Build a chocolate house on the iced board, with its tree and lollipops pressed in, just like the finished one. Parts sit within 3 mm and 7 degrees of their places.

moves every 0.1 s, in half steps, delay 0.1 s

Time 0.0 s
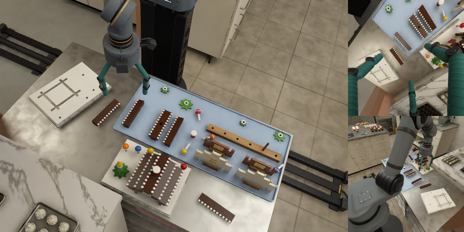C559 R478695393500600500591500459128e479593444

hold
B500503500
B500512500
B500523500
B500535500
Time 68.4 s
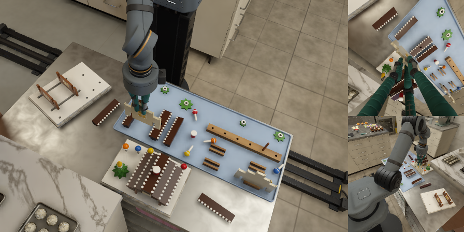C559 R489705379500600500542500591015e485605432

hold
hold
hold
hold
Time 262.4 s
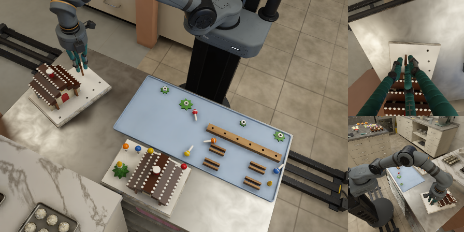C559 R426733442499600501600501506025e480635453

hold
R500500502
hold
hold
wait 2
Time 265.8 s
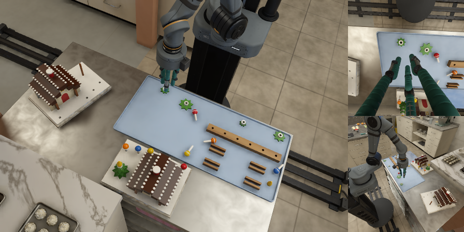C559 R519726418499600500593501537030e550606440

R587514477500492498500e561506487
R575524481500494498500
R545544488500496498500e513520474
R518558493
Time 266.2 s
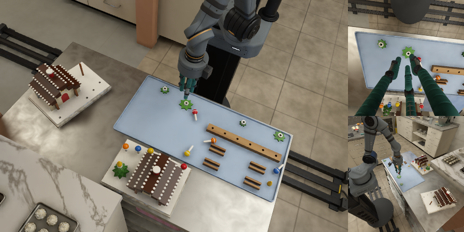C559 R534731414499600501591500542030e559608436

R504550499498498500500e482530474
R502532502
R502514502
hold
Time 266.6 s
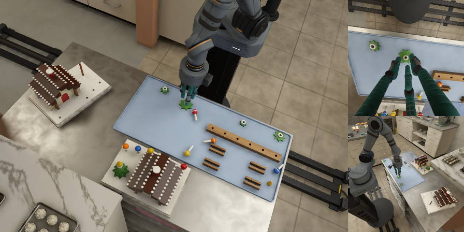C559 R535739414500600500590500543030e555613432

R498500500
hold
hold
hold
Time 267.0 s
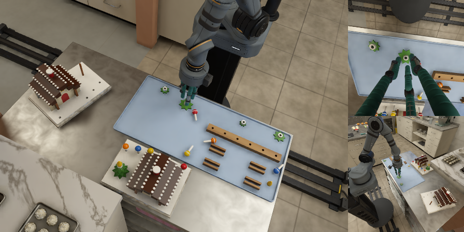C559 R535739414499600500590501543030e556613432

hold
hold
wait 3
R500508500
R498518500
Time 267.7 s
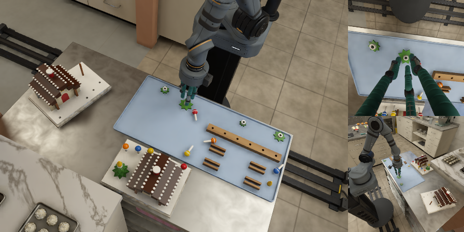C559 R535740414499600500590501543030e555613432

R498524500
R500526500
R502524500502500500500
R502518500
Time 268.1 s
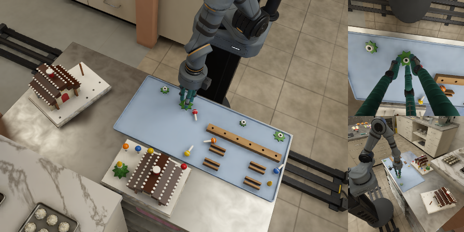C559 R535745414500600501590500543030e552617428

R500510500500500500500
hold
hold
hold
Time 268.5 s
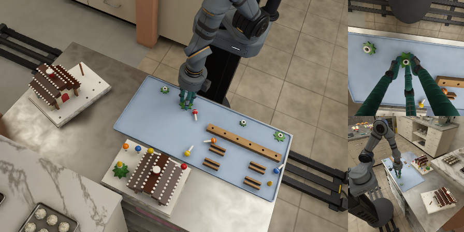C559 R535747414500600501591500543030e551618428

R500500500500500500483
hold
hold
hold
hold
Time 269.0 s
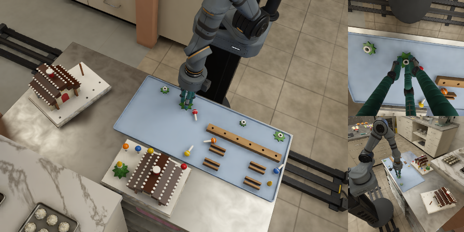C559 R535747414500600501591500542017e551618428

hold
hold
hold
hold
hold
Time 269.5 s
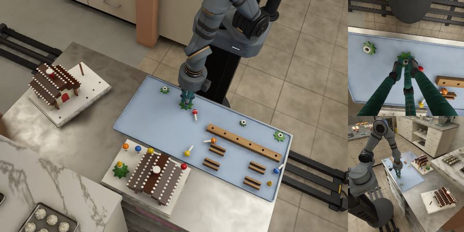C559 R535747414500600501591500543017e551618428

hold
hold
hold
hold
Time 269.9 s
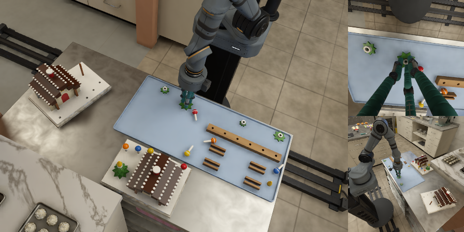C559 R535747414500600501591500543017e551618428

hold
hold
hold
hold
